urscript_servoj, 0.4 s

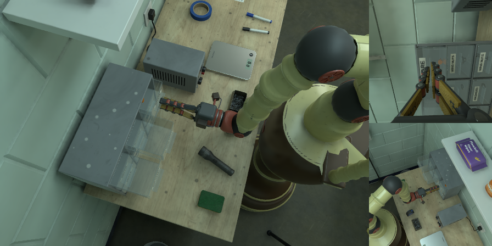R joints -23 5 61 108 -157 85 88, 607 128 251, 100 0 0, 0 0 -100, 2. Torso joints 355. Camera 444 487 1114, 8 -33 -94, -95 -30 2
servoj([-0.4036, 0.0911, 1.0665, 1.8926, -2.7366, 1.4919, 1.5382])
rq_move(250)
set_torso([0.355])

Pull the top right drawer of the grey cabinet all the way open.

servoj([-0.5058, 0.0104, 1.1263, 2.0201, -2.6364, 1.5858, 1.5831])
rq_move(255)
